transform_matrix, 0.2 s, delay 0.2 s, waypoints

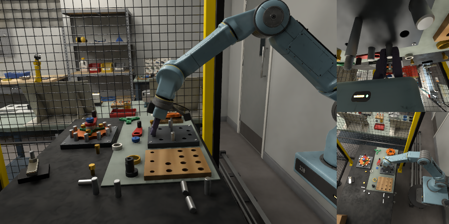R 698 -78 39, 34 0 -94, -1 100 0, 13. Base. Camera 685 692 318, -5 -96 -27, -100 6 -3
matrix: -0.940 -0.008 0.340 0.698 -0.008 1.000 0.003 -0.078 -0.340 0.000 -0.941 0.039; gripper: 0.013
base: 0.000 0.000 0.000

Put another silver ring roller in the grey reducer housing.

matrix: -0.939 -0.008 0.344 0.698 -0.008 1.000 0.003 -0.078 -0.344 0.000 -0.939 0.039; gripper: 0.000
base: 0.000 -0.001 0.000
